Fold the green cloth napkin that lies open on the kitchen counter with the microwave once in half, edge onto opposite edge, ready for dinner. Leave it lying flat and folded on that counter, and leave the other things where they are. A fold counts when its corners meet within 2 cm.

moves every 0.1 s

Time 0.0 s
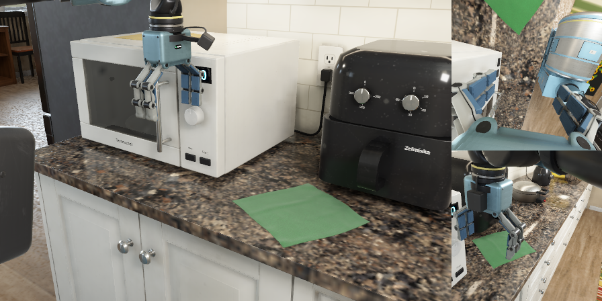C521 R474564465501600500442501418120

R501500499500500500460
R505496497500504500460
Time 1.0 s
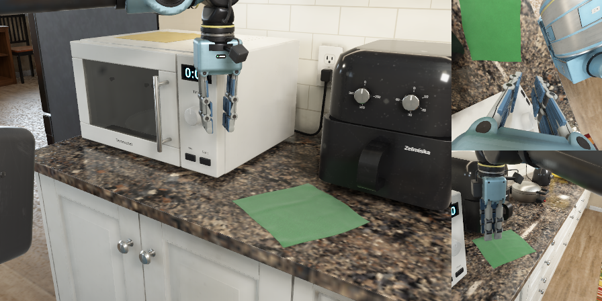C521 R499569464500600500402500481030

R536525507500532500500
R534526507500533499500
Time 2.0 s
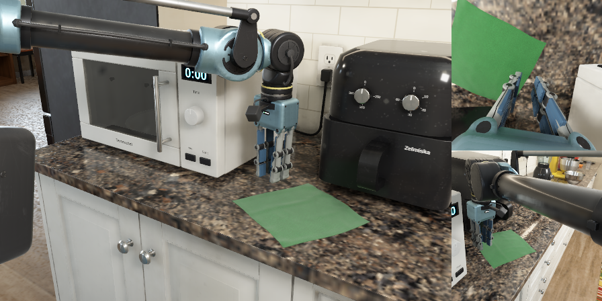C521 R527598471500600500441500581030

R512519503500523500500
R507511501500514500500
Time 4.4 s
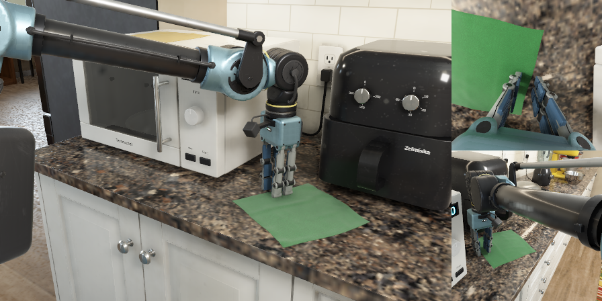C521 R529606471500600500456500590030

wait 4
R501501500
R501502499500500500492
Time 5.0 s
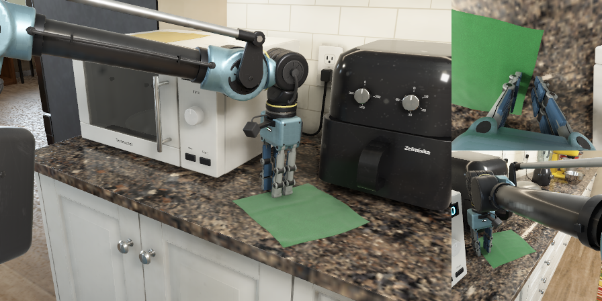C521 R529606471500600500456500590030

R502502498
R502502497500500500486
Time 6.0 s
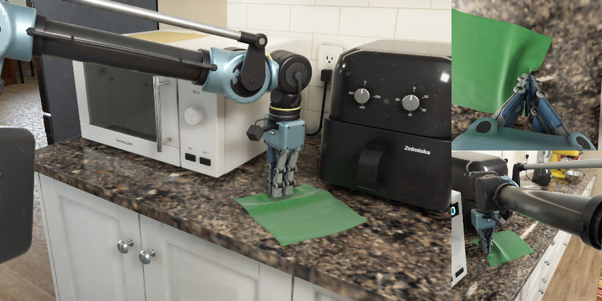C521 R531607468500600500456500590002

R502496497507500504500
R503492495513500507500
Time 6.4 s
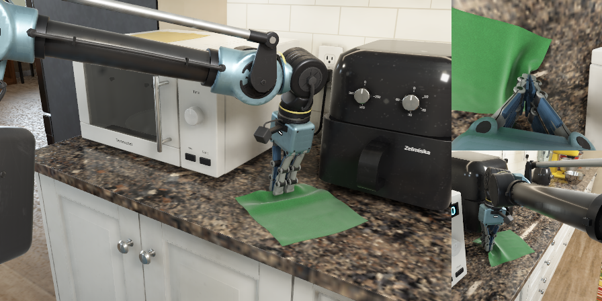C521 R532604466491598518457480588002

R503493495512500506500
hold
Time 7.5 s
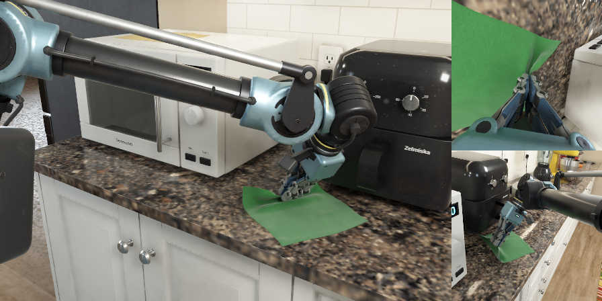C521 R536603456476582552465443574002

R514501474508500505500
R513499474502500502500
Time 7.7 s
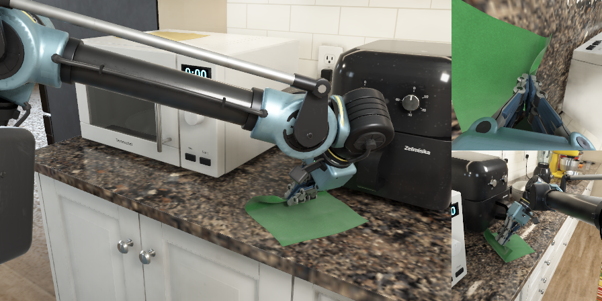C521 R539603450474579556467438571002

R513497474495500498500
R513496474490500495500
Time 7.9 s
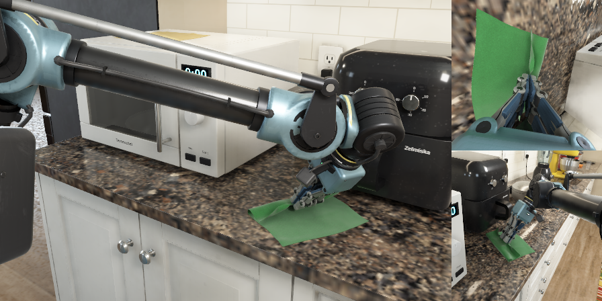C521 R541602445475581553466442574002

R513496474487500494500
R513498476486500494500
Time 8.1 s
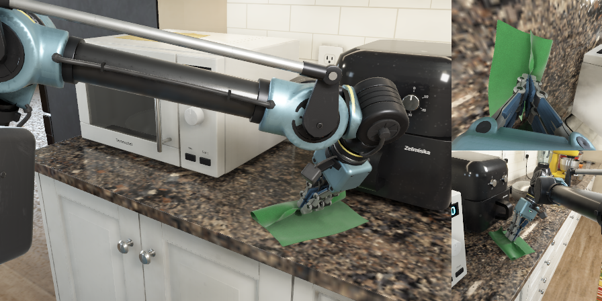C521 R544602440478587545464450579002

R512499478487500494500
R510501480489500494500
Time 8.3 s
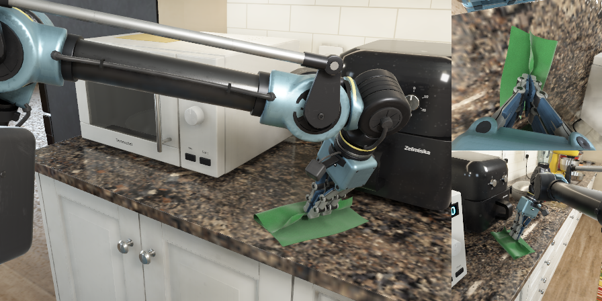C521 R546602436482591538462458582002

R508503484492500495500
R506505488494500497500
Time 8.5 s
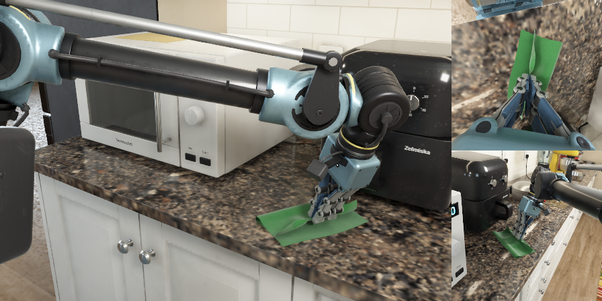C521 R547602433485593533461463584002

R504504494496500498500
R502502498
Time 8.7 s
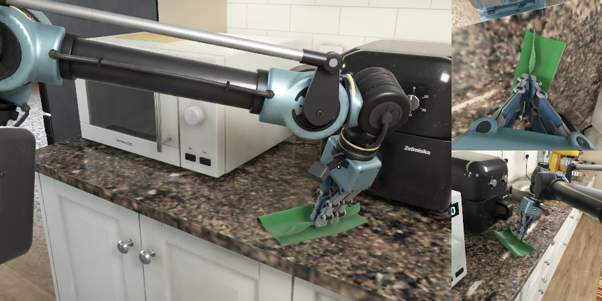C521 R548603432486594531460466585002

hold
hold
hold
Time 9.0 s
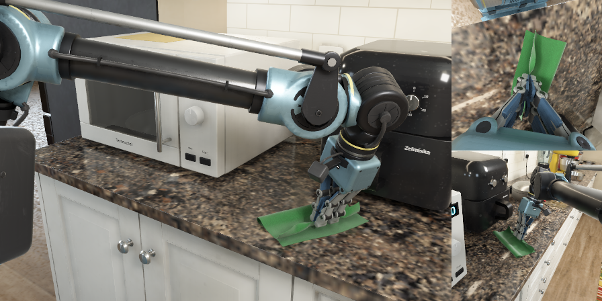C521 R548603432486594531460466585002

hold
hold
R501498498500500500526
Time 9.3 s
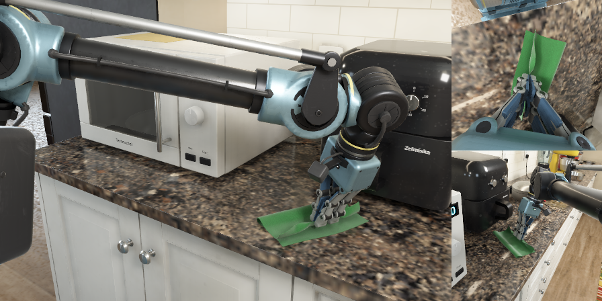C521 R548603432486594531460466585002

R501497498500500500533
R501495498
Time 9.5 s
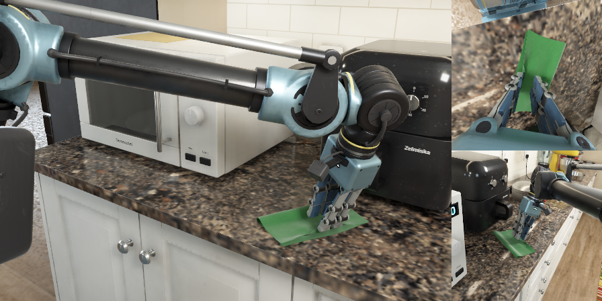C521 R548602432486594531460466585035

R501492500499500500500
R500484501495500498500
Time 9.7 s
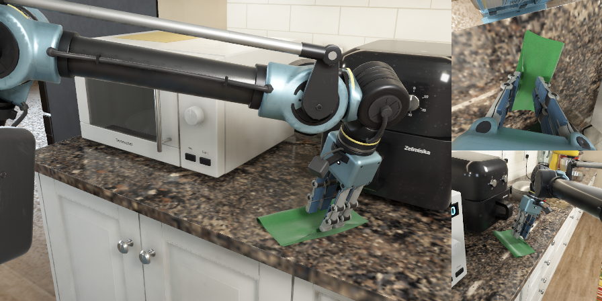C521 R548601432486594530460467586035

R499475505490500495525
R496466509485500493500
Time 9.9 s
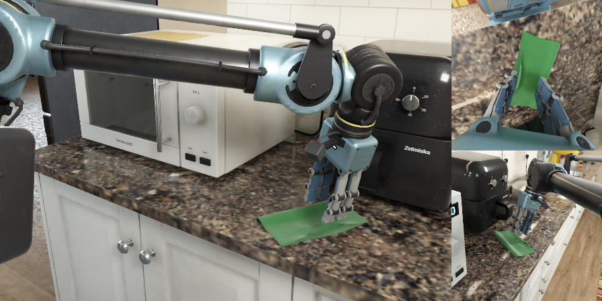C521 R547595433490597522459475588057

R495460513483500492529
R494461514484500492500
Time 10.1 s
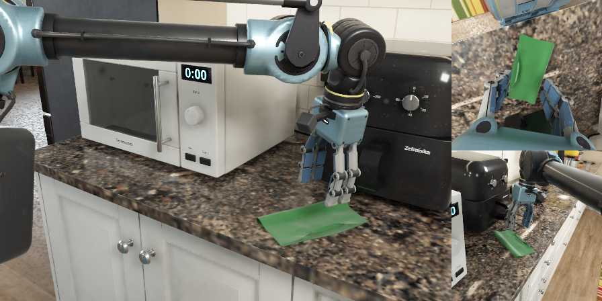C521 R546587436495599510458488590075

R496467512486500493500
R498481507491500495500
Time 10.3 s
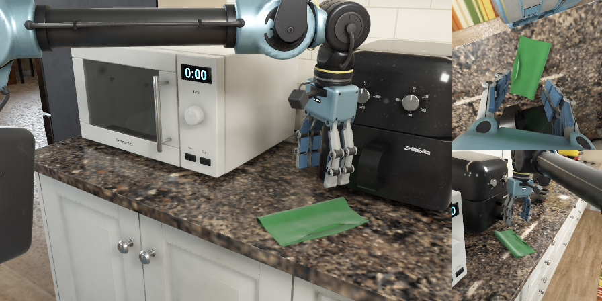C521 R545581438499600501458499591075

hold
R501499499
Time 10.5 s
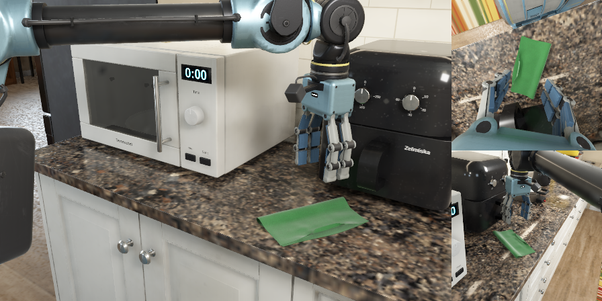C521 R545580438500600500458501591075

R501500500
hold
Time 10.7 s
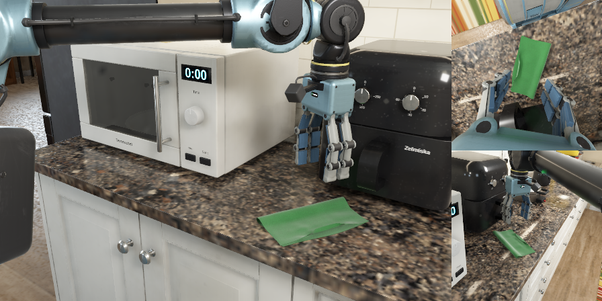C521 R545580438500600500458500591075

hold
hold
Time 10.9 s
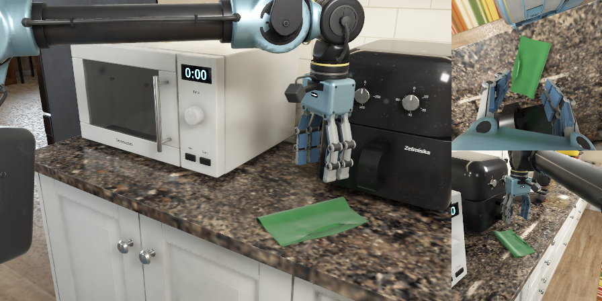C521 R545580438500600500458500591075

hold
hold
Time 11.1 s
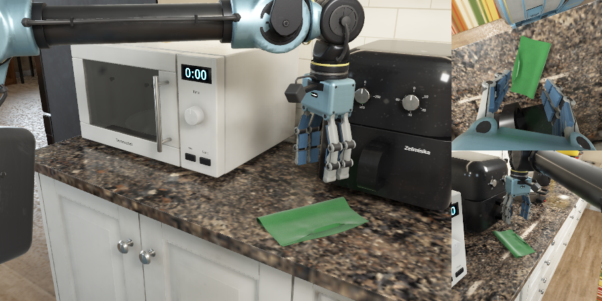C521 R545580438500600500458500591075

done
